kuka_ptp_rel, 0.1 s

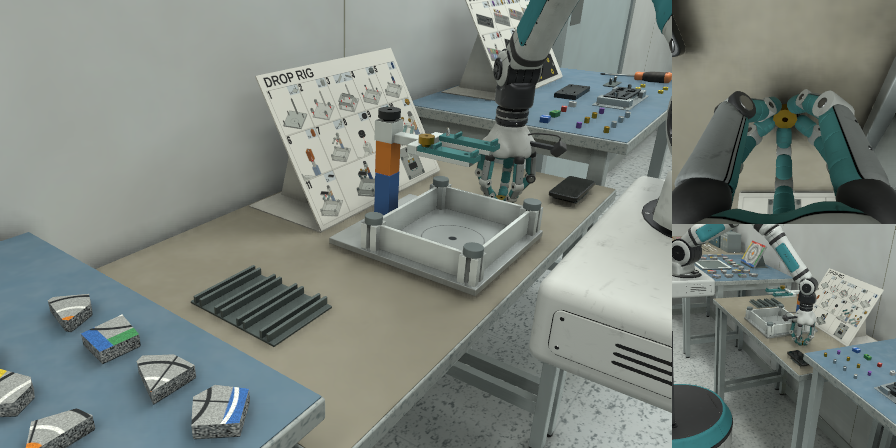R joints 48 47 91 0 42 -82, 456 -432 20, 0 0 -100, 83 56 0, 23, tips 0 -18 147, 19 -6 147, 12 17 147, -11 16 146, -17 -5 147. Torso joints 626. Base. Camera 36 642 471, 56 -71 -42, -79 -62 0

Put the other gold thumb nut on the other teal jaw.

GRIP(7.3)
SET_thumb({thumb_x 0.0, thumb_y 4.6, thumb_z -1.9})
SET_index({index_x -4.1, index_y 1.6, index_z -1.3})
SET_middle({middle_x -3.9, middle_y -4.3, middle_z -2.4})
SET_ring({ring_x 1.1, ring_y -2.7, ring_z -1.8})
SET_little({little_x 3.9, little_y 1.5, little_z -2.1})
